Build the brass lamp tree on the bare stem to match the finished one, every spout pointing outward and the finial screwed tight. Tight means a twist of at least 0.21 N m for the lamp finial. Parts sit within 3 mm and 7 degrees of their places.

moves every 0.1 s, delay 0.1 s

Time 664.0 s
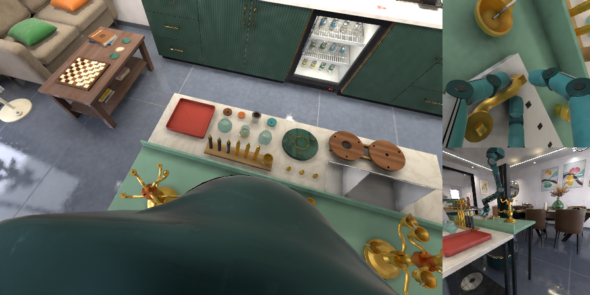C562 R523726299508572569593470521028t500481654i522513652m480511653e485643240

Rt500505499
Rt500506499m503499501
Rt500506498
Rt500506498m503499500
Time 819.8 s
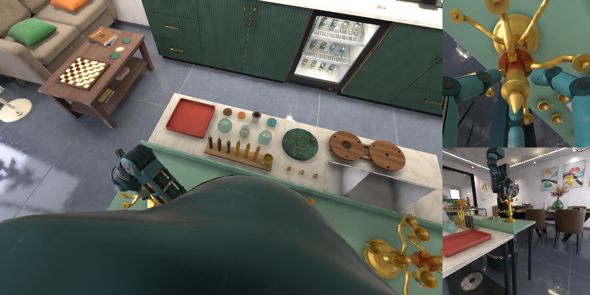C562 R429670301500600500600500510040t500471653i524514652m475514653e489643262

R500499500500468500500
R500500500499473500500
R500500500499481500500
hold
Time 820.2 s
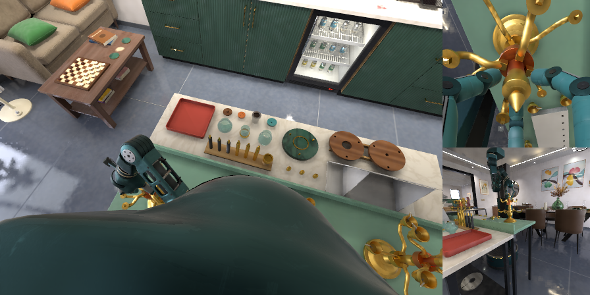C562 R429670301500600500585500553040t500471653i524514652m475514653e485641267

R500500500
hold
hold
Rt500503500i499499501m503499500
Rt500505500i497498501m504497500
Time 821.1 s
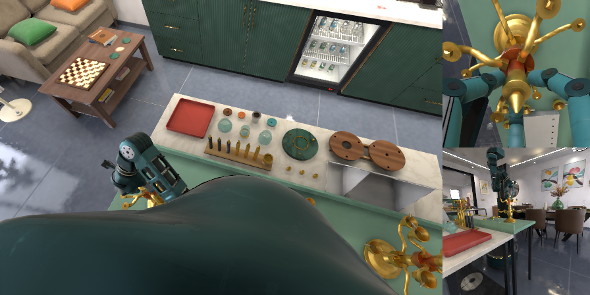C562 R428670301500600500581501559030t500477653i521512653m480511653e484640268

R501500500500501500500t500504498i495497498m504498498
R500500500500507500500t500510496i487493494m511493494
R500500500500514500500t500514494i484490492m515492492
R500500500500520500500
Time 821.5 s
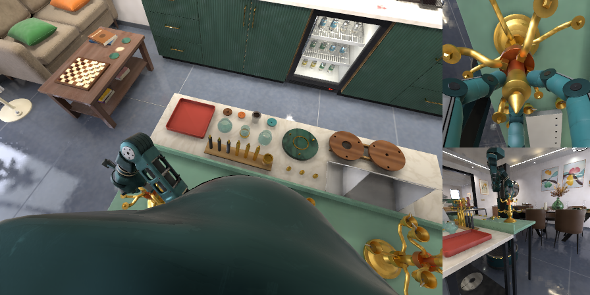C562 R429670301500600500584501554027t500478653i520511653m482511653e485641268

R501499500500524500500
R501499500500528500500t500512495
R501499500500530500500
R501499500501530500500t500514494i483490491m516491491
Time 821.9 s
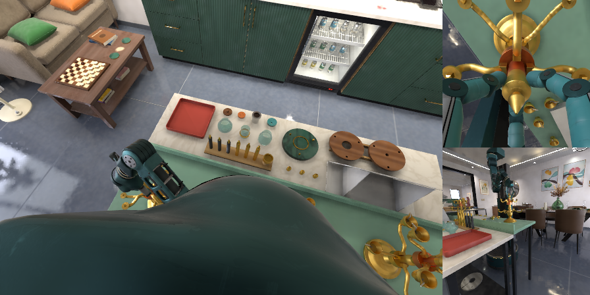C562 R429670301500600499598500521026t500478653i519511653m482510652e488642264

R501500500501530500500t500513494i484491492m515491492
R501499500500529500500t500515493i483490490m517490490
R501499500500527500500t500516492i481488489m519489489
R501500500500523500500t500517492i480488488
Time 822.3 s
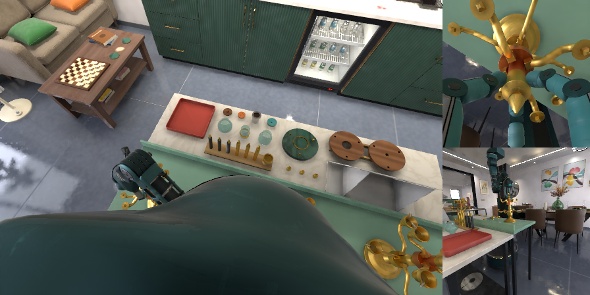C562 R429670301500600499598500479026t500479652i519511652m482510652e490643260

R501499500501518500500
R501499500500511500500t500514494i483490491m517490491
Rt500516493i481489490m519489490
Ri480488489m519489489
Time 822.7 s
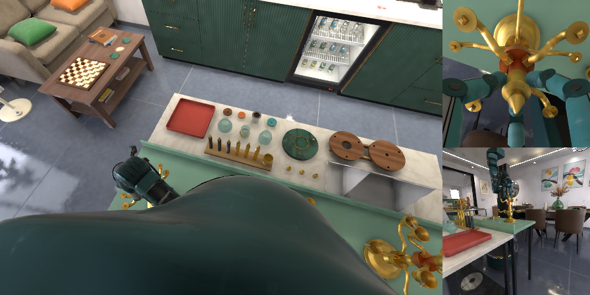C562 R429670301499600500591501458026t500479652i519511652m482510652e491644258

Rt500515493i482489490m518490490
Rt500512495i486491493m514492493
Rt500504499i495497498m505497498
Rt500499500i501500500m499500500
Rt500499500
R501500500t500499500i501501500m499501500
Rt500498500i502501500m498501500
Rt500495499i505503499m495503499
Rt500495499i504502500m495503500
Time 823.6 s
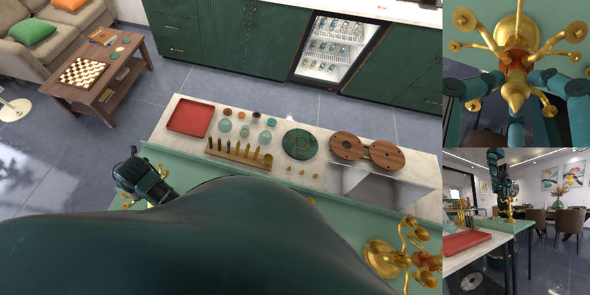C562 R429670301499600500591500458032t500475653i521512653m480512653e491644258

hold
Rt500499500
R500500500500498500500
R500500500500491500500
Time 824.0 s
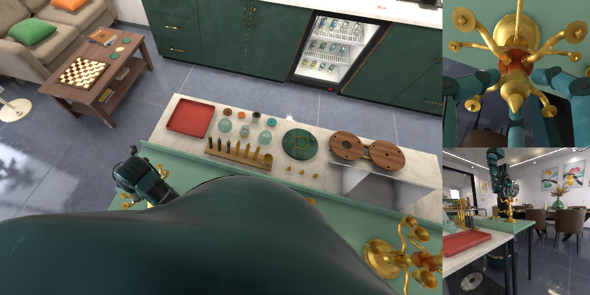C562 R429670301499600500591500458041t500471652i525514653m475514653e491644258

R500500500500482500500
R500500501500474500500
R500500501500469500500
R500500500500466500500
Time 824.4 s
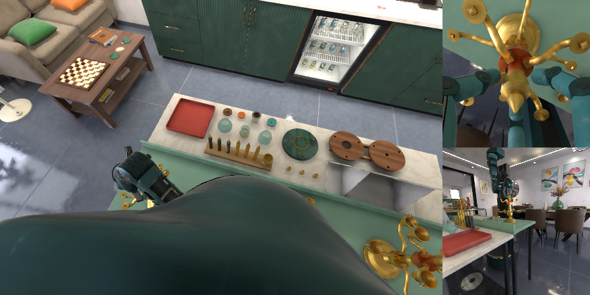C562 R429670301500600500598500480041t500471652i525514653m475514653e490643259

R500499500500464500500
R500499500500465500500
R500499500500467500500
R500500500500471500500
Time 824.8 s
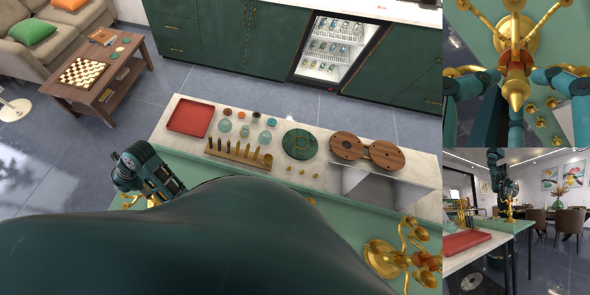C562 R429670301500600500596500529041t500471652i525514653m475514653e487642264

R500500501499476500500
R500501500499486500500
hold
hold
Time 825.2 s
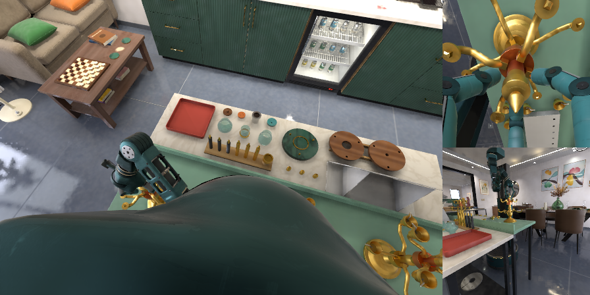C562 R429670301499600500581501559041t500471652i525514653m475514653e484640268

R501500500
hold
hold
Rt500502500i497498500m503498500
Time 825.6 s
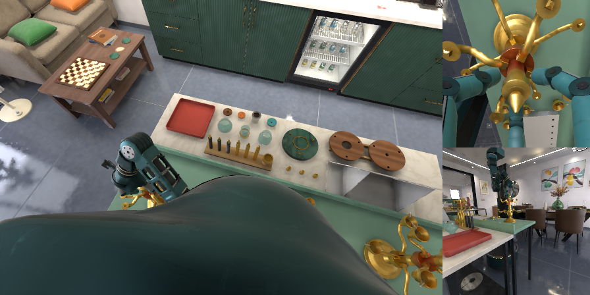C562 R429670301499600500581501559041t500471652i525514653m475514653e484640268

Rt500505500i495497500m505497500
hold
Rt500505500i495497500m505497500
Rt500505500i495497500m505497500
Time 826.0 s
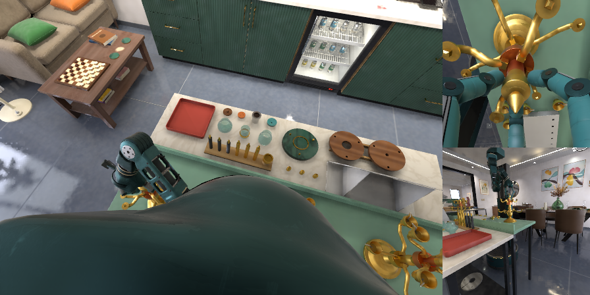C562 R429670301500600500581501559032t500475652i521512653m479512653e484640268

Rt500499500i499500500m505497500
R500500500500501499500t500503499i495497498m504498498
R499500500500507500500t500510496i487492493m512493494
R499500499500514500500t500513494i483490491m515492491
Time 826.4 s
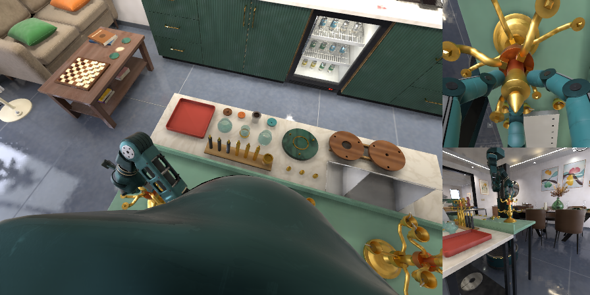C562 R429670301500600500582500558028t500476653i520511653m482511653e484640268

R500500499500520500500t500512495i484491492
R500499499500524500500
R500499500501528500500t500512495i483490491m516491491
R500499500501530500500t500511495i485491492m514492492
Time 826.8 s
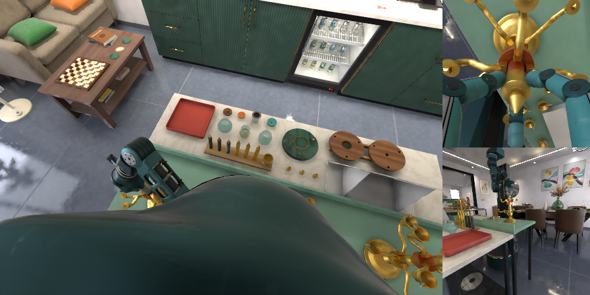C562 R429670301500600499595500531026t500478652i519511653m482510652e487642265

R500499500500531500500m514492493
R500499500500530500500
R500499499500528500500t500511496
R500499499501527500500
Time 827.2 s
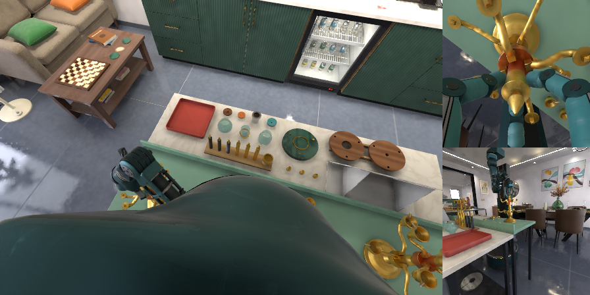C562 R429670301500600500599500489026t500478652i519511652m482510652e489643261

R500499500501523500500
R500499500500518500500
R500499500500511500500
hold
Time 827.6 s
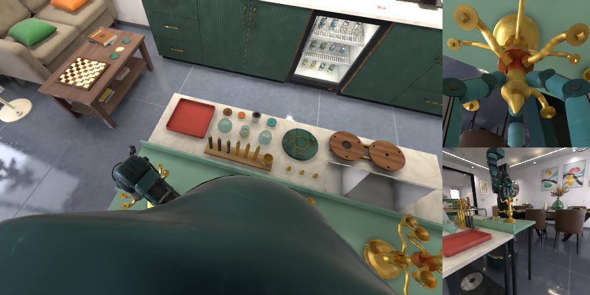C562 R429670301500600500591500459026t500478652i519511652m482510652e491643258

hold
Rt500508497i489493495m511494495
Rt500503499i496498498m504498498
Rt500499500i501500500m499500500
Rt500499500i501501500
Rt500498500i501501500m499501500
Rt500498500i502501500m498501500
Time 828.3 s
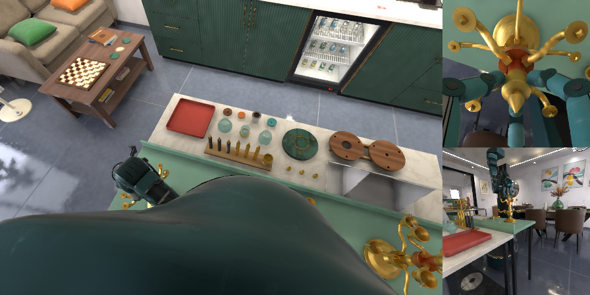C562 R428670301500600500591500458031t500475653i521512653m480511653e491643258

Rt500495500i504502500m494503500
Rt500497500
Rt500498500m497502500
hold
R501500500500499500500
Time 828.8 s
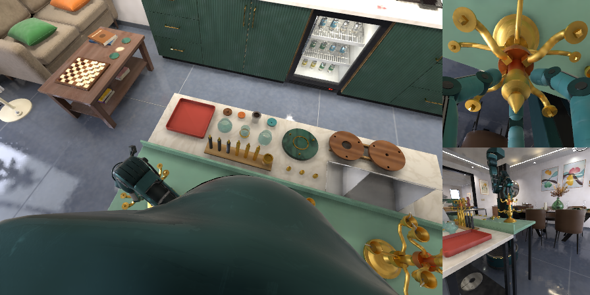C562 R428670301500600500591500458040t500472653i525514653m475514653e491643258

R501500500500491500500
R500500500500482500500
R500500500500474500500
R500500500500469500500
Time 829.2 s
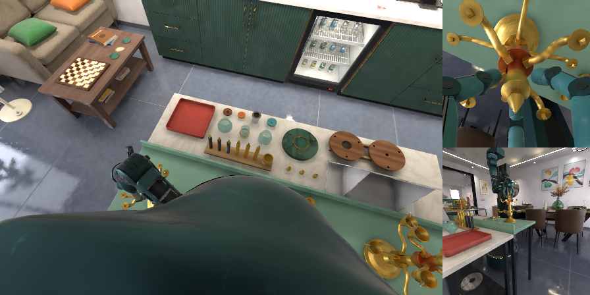C562 R428670301500600500597500474040t500471653i525514653m475514653e490643259

R500500500499466500500
R500500500499464500500
R500500501500464500500
R500500501500466500500
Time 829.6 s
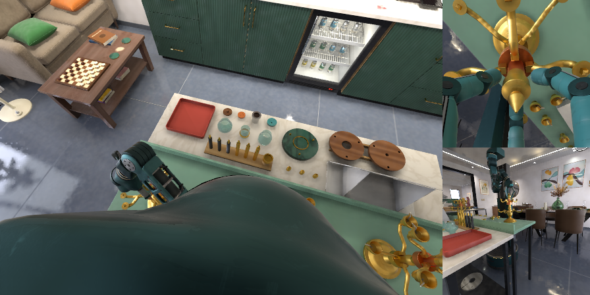C562 R429670301500600500597500523040t500471653i525514653m475514653e488642263

R500500500499471500500
R500500500499477500500
R500500500500486500500
hold
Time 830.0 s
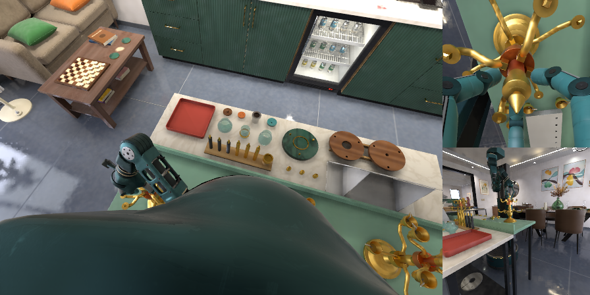C562 R429670301500600500582500558040t500471653i525514653m475514653e485641267

hold
Rt500503500i496498500m503498500
Rt500506500i494497500m505497500
Rm505497500
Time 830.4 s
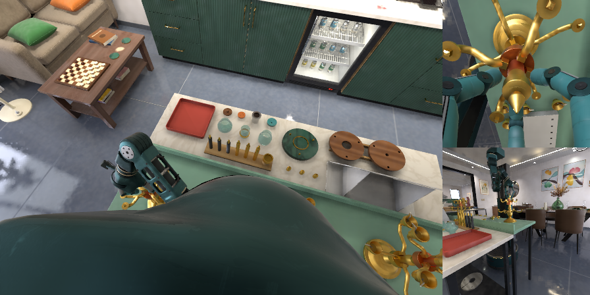C562 R428670301500600500580500559037t500473653i523513653m477514653e484640268

Rt500505500i494497500m505497500
Ri499499499m505497500
Rt500502499i497498498m502499499
Rt500508497i489494495m509495495
Rt500512495i483490492m515491492
R501500500500501500500t500512494
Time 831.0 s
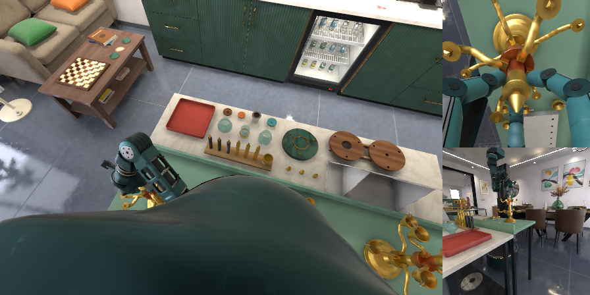C562 R428670301500600500581500559027t500478653i520511653m482511653e484640268

R501499500500507500500
R501499500500515500500t500512495
R501499499500521500500
R501500499500525500500i483490492m515491492
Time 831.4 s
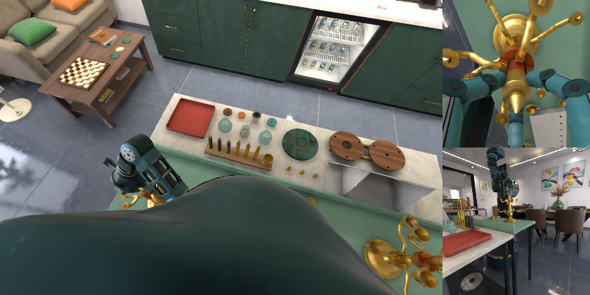C562 R429670301500600500588500548026t500478652i519511653m482510652e485641267

R501500499500527500500
R501500499500529500500t500514494i481489490m517490491
R501499499500530500500t500516492i479488488m519489489
R501499500500531500500t500517492m520489488
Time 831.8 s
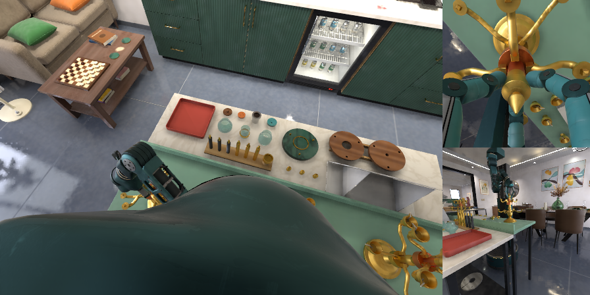C562 R429670301500600500599500510026t500478652i519511653m482510652e488642263

R501499500500529500500i479487488
R501499500500527500500i479487488
R501499500501523500500
R501499500501519500500t500514494i482489490m517490491
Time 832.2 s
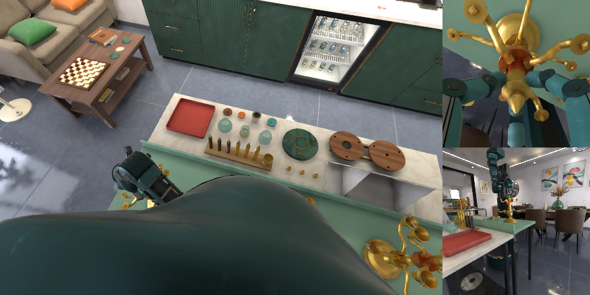C562 R429670301500600499596500471026t500478652i519511653m482510652e490643259

R501499500500511500500t500516493i480488489m519489489
Ri479487488m520489488
Ri479487488
Ri479487488
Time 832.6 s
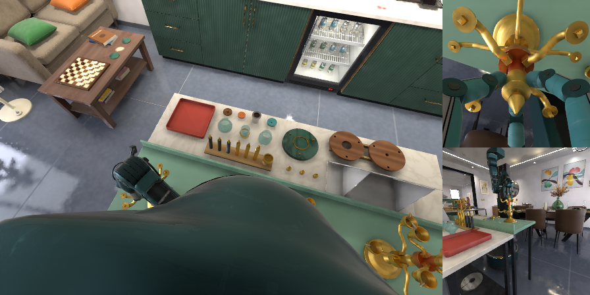C562 R429670301500600500591500458026t500478652i519511653m482510652e491643258

Rt500513495i484490492m515491492
Rt500504499i494496498m505497498
Rt500499500i501500500m499500500
Rt500499500
Rt500499499i501501499m499501499
Rt500498499i502501499m498501499
Rt500495500i505503500m495503500
Rt500495500
Rt500498500
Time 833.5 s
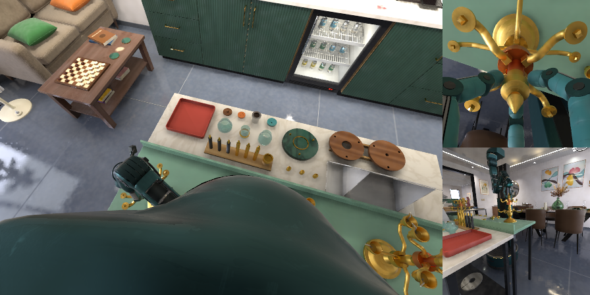C562 R429670301500600500591500458034t500474652i522513652m478512652e491643258

hold
R500500500500499500500
R500500500500492500500
R500500500500482500500
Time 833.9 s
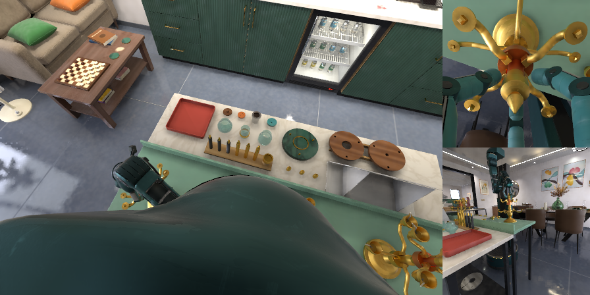C562 R429670301500600500592500460041t500471652i525514653m475514653e491643258

R500500500500474500500
R500500501500469500500
R500500500500466500500
R500500500500464500500
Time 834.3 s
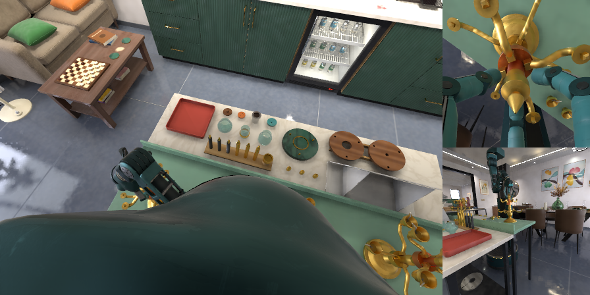C562 R429670301500600500600500497041t500471652i525515653m475514653e490643260

R500500500500465500500
R500499501499467500500
R500499501499471500500
R500500501500476500500
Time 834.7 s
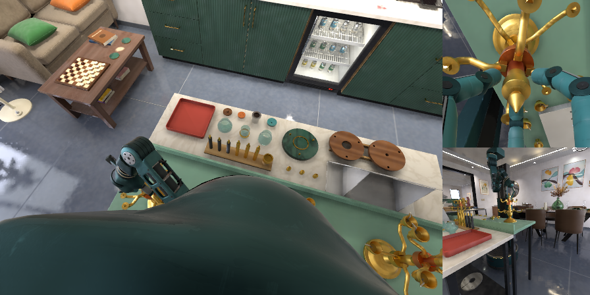C562 R429670301500600500590500544041t500471652i525515653m475514653e486642265

R500500500500486500500
hold
hold
hold
Rt500505500i495497500m504497500
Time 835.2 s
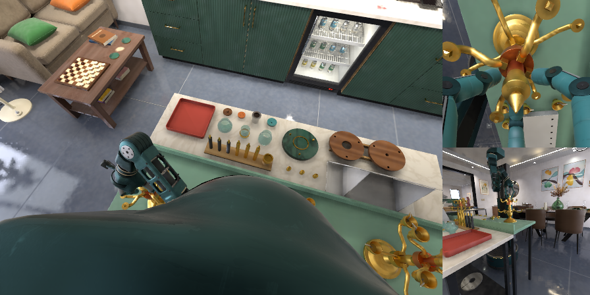C562 R428670301500600500581500559041t500471652i525515653m475514653e484640268

hold
Rt500505500i495497500m505497500
Rt500505500i495497500m505497500
Rt500500501i495497500m505497500
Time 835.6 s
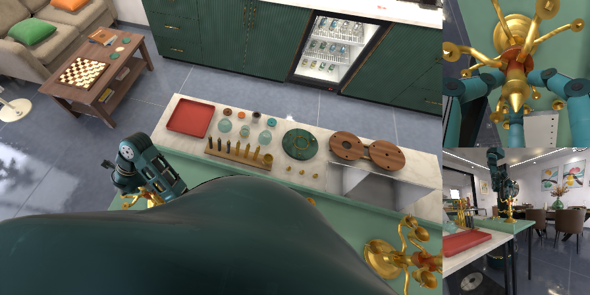C562 R428670301500600500581500559030t500476653i520512653m480512653e484640268

Rt500503499i496497498m504498498
Rt500509496i488493494m511494494
R500501500t500515493i481489489m518490490
R500501500500504500500t500517492i479488488m520488489
R500500500500510500500
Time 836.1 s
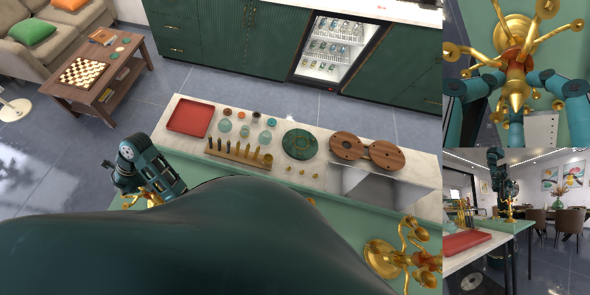C562 R428670301500600500581500559026t500478652i519511653m482511652e484640268

R501500500500517500500
R501500500500523500500m519489489
R500500500500527500500
R500500500500529500500
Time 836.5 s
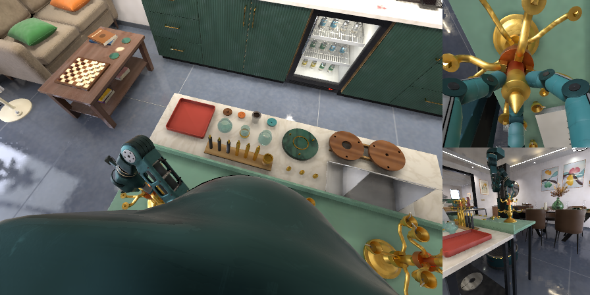C562 R429670301500600500592500540026t500478652i518511652m482510652e486641266

R501500500500530500500
R501500500500530500500
R500500500500529500500
R501500500501528500500
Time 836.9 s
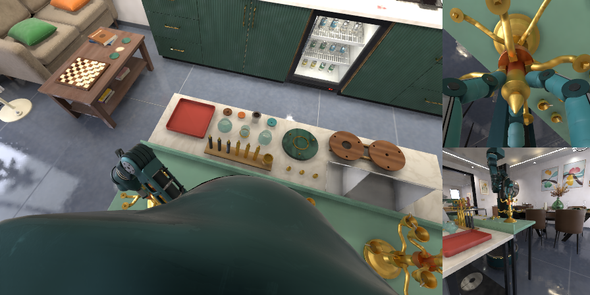C562 R429670301500600499600500499026t500478652i518511652m482510652e489643261

R501500500501525500500
R501500500500521500500
R501499500500515500500
hold
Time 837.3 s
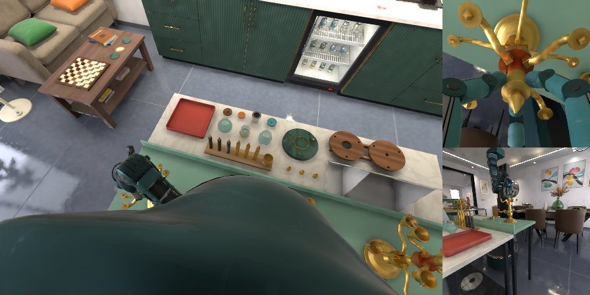C562 R429670301500600500593500464026t500478652i518511652m482510652e491643258

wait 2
Rt500508497i490494495m510494495
Rt500501500i499500500m501500500
Rt500499500i501500500m499500500
R500500500t500499500i501501500m499501500
Rt500498499i502501499m499501499
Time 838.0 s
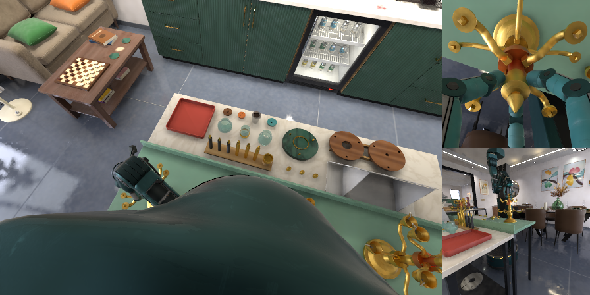C562 R429670301500600500591500458030t500476653i520512653m480512653e491644258

Rt500498499m498501499
Rt500495500i505503500m495503500
Rt500497500
Ri503502500
hold
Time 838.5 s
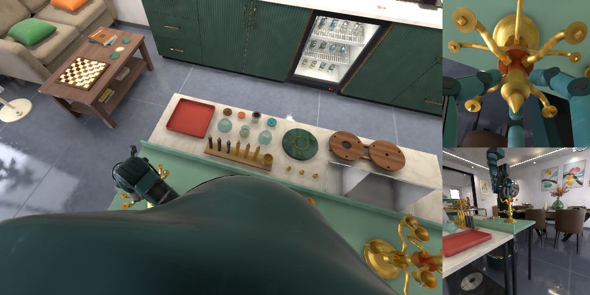C562 R429670301500600500591500458039t500472652i524514652m476514652e491643258

R501500500500495500500
R501500500500487500500
R500500500500478500500
R500500500500471500500
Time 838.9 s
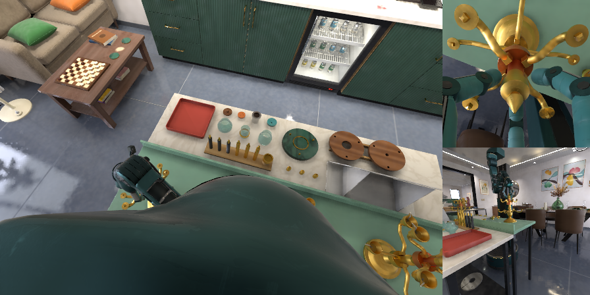C562 R429670301500600500594500466041t500472652i525514652m475514652e491643258

R500500500500467500500
R500500500500465500500
R500500500500465500500
R500501500499465500500
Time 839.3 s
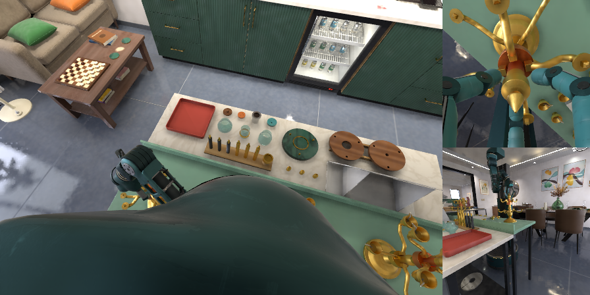C562 R429670301500600501599500510041t500472652i525514652m475515652e489643262

R500500500499469500500
R500500500499473500500
R500500500500481500500
R500500500500491500500
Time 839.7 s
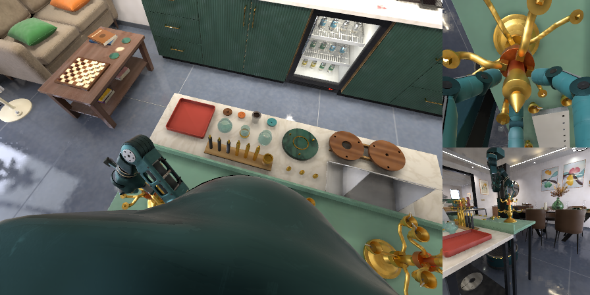C562 R429670301500600500585500553041t500472652i525514652m475515652e485641267

R501500500
hold
hold
hold
Rt500502500i498499500m502499500
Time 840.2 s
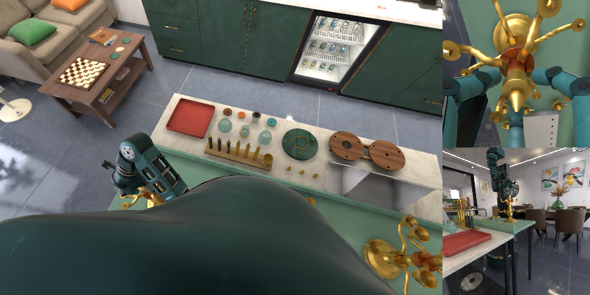C562 R429670301500600500581500559041t500472652i525514652m475515652e484641268

Rt500504500i496498500m504498500
hold
Rt500504500i496498500m504498500
Rt500504500i496498500m504498500
Rt500499500i496498500m504498500
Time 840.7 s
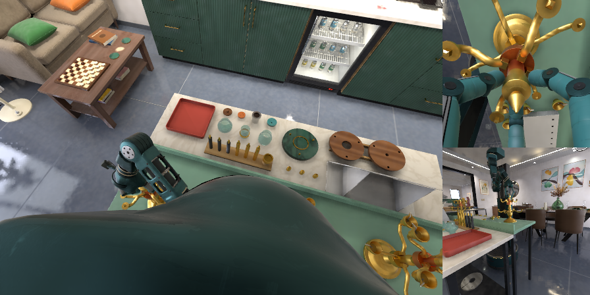C562 R429670301500600500581500559032t500476652i522512652m479512652e484641268

R500500500500501500500i501500500m504498500
R500500500500507500500m504497500
R500500500500514500500t500506498i492495496m507496496
R500500500500521500500t500512496i485491493m513493493
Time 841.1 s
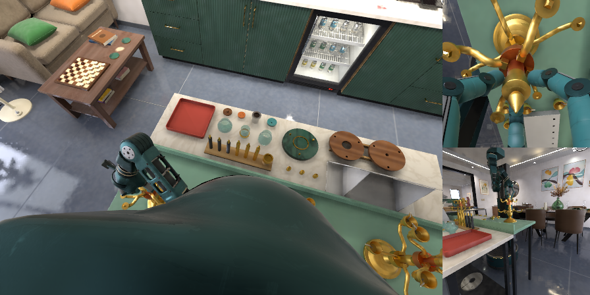C562 R429670301500600500583500556031t500475652i521512653m481511653e485641267

R499500500500525500500i486492494
R500499500500527500500t500511496i486492494m514492493
R500499500500529500500
R500499500500530500500
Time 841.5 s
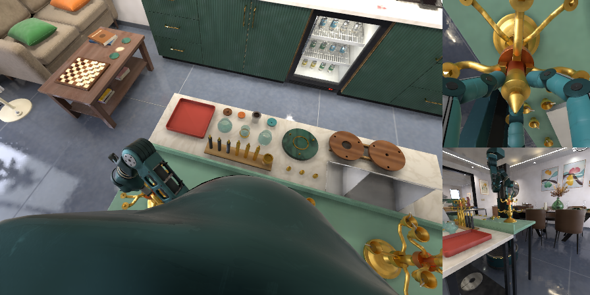C562 R429670301500600499597500526027t500477652i519511652m483510652e487642264

R500499500501530500500i486492493
R500499500501529500500
R500499500500527500500
R500499501500523500500
